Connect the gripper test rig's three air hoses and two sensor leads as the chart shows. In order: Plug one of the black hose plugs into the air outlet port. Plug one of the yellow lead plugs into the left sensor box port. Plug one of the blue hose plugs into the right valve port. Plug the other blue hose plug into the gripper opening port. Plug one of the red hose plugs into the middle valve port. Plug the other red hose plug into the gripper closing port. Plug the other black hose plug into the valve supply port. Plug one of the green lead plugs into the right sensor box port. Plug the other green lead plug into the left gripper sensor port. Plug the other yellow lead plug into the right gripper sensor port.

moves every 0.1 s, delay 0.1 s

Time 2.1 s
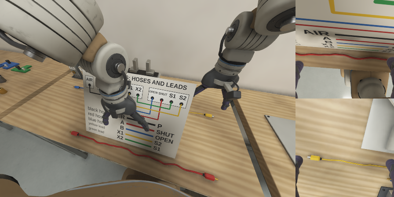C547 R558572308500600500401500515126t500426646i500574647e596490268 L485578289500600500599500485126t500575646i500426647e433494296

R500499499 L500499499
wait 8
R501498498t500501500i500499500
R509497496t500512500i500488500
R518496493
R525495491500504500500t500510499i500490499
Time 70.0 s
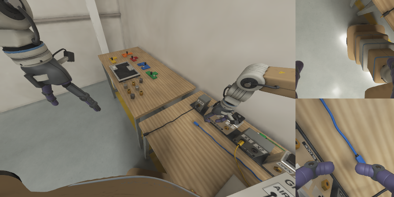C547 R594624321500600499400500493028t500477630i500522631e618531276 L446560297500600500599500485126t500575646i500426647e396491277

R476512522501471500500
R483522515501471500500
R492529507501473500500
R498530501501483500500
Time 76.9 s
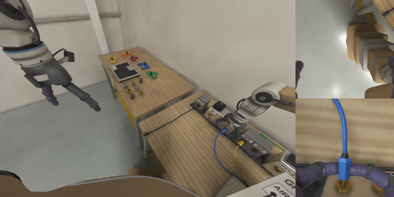C547 R614637311500600500447500585009t500486629i500512628e629542266 L446560297500600500599500485126t500575646i500426647e395490277

R504498502
R506498503t500519484i500476487
R508498504
R508498504
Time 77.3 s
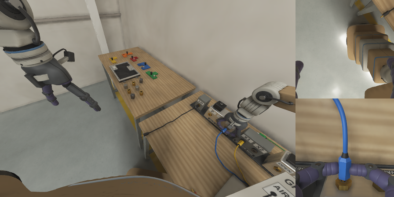C547 R615637312500600499447500585009t500486629i500512628e629542267 L446560297500600500599500485126t500575646i500426647e396490278

R508498504
R509498505
R509499505t500518487i500474481
hold
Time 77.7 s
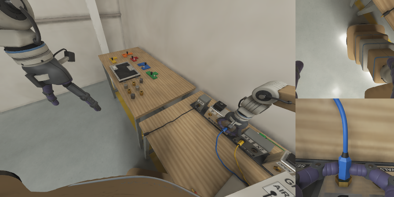C547 R617637314500600499447500585009t500486629i500512629e629543268 L447560298500600500599500485126t500575646i500426647e396490278

hold
R503498501
R501498499
R499498498
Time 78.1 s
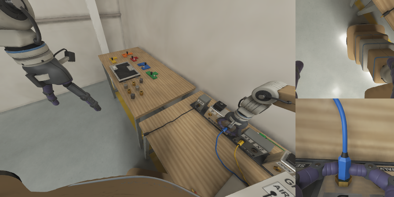C547 R617637314500600500447500585009t500486630i500512628e629543268 L447560298500600500599500485126t500575646i500426647e396490278

R497498498
hold
R498498498
hold
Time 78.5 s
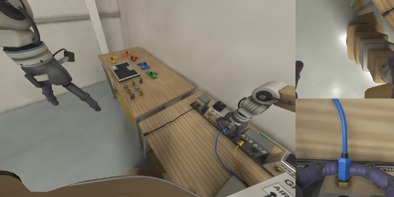C547 R616637313500600500448500585009t500486629i500512628e628542267 L446560297500600500599500485126t500575646i500426647e395490277

hold
Rt500514490i500480487
Rt500505497i500492496
Rt500499500i500500501
Rt500497499i500502500
Rt500496499i500504500
Rt500494500i500508501
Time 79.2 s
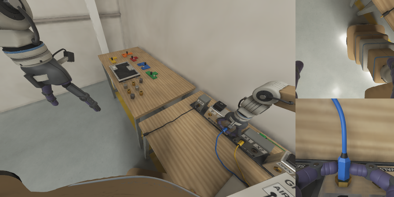C547 R616637313500600500447500585014t500483630i500513629e629542267 L446560297500600500599500485126t500575646i500426647e395490277

Ri500508501
Rt500498500i500505501
Ri500502501
Rt500501500i500500501
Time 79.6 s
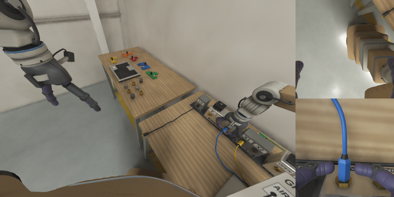C547 R616637313500600500447500585027t500478630i500521630e629542267 L446560297500600500599500485126t500575646i500426647e395490277

R499497498
R498489498
R497479497500501500500
R496469496500506500500e502478498
R496463492500511500500t500498500i500501500e504470495
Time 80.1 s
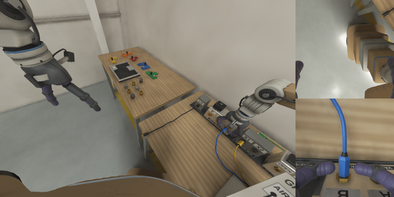C547 R615633312500600500448500585026t500479630i500521631e630540266 L446560297500600500599500485126t500575646i500426647e395490277

R500464481500517500500e509472486
R506471470500521500500e514477477
R511484464499521500500i500501500e516486473
R512494464499519500500e516495472
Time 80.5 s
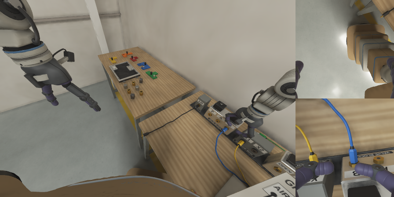C547 R616619305500600501469499595029t500477630i500522631e635528259 L446560297500600500599500485126t500575646i500426647e396490277

R510498470499515500500e512502478
R507499478499511500500
R503499488500506500500
R501499495
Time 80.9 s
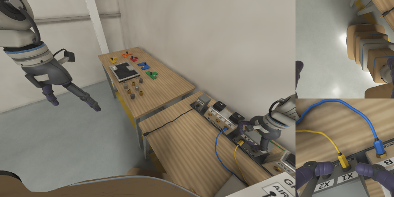C547 R620618293500600500492500600029t500477630i500522631e640528248 L446560297500600500599500485126t500575646i500426647e395491278

hold
hold
B500499499
B497497490
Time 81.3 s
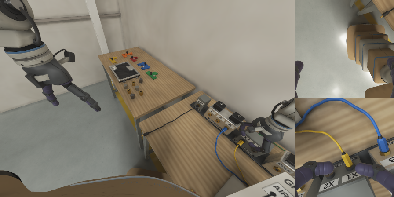C547 R621618292500600500494500600029t500477630i500522631e641529247 L446560297500600500599500485126t500575646i500426647e395491278

B491494475
B485491459
B480488446
B477485437
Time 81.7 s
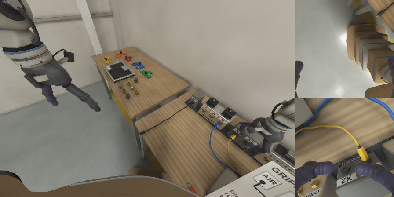C547 R621617291501600500493500600029t500477630i500522631e642528246 L446560297500600500599500485126t500575646i500426647e396490276

B476484434
B476485435
B479487443
B484490456
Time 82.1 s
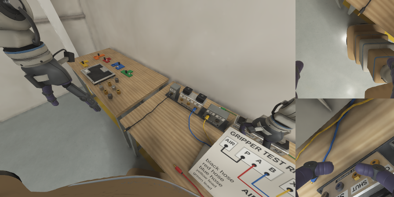C547 R620618292500600500493500600029t500477630i500522631e641529247 L446560297500600500599500485126t500575646i500426647e395490278

B490494472
hold
hold
hold
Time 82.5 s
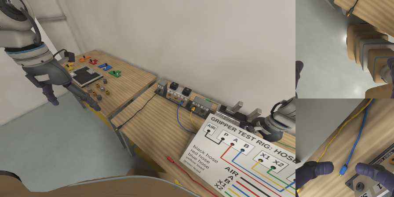C547 R620618293500600501493499600029t500477630i500522631e640529248 L446560298500600500599500485126t500575646i500426647e395491279

hold
hold
hold
hold
